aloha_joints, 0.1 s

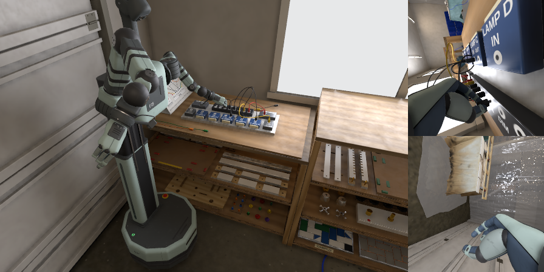R joints 158 -6 -35 99 41 -38 -17, 353 -530 528, -55 -32 -77, 51 -86 0, 11, tips 13 22 104, 13 56 105, 6 37 62, -8 34 55. L joints 98 127 28 103 -25 9 -161, 213 620 84, 18 71 -68, -98 20 -5, 0, tips 14 -30 104, 13 -48 105, 6 -38 53, -8 -37 47. Torso joints 841. Base. Camera 864 -879 996, -39 71 -58, 89 46 -3
[1.702, 2.222, 0.486, 1.801, -0.438, 0.162, -2.808, 0.00, 0.014, -0.030, 0.104, 0.013, -0.048, 0.105, 0.006, -0.038, 0.053, -0.008, -0.037, 0.047, 2.757, -0.111, -0.612, 1.722, 0.717, -0.670, -0.290, 0.14, 0.013, 0.022, 0.104, 0.013, 0.056, 0.105, 0.006, 0.037, 0.062, -0.008, 0.034, 0.055, 0.841, 0.000, 0.000, 0.000]

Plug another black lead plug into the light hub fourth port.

[1.715, 2.219, 0.471, 1.791, -0.440, 0.160, -2.808, 0.00, 0.020, -0.062, 0.086, 0.021, -0.016, 0.085, 0.006, -0.037, 0.053, -0.008, -0.036, 0.047, 2.757, -0.112, -0.611, 1.721, 0.717, -0.671, -0.290, 0.14, 0.013, 0.022, 0.104, 0.013, 0.056, 0.105, 0.006, 0.037, 0.062, -0.008, 0.034, 0.055, 0.841, 0.000, 0.000, 0.000]
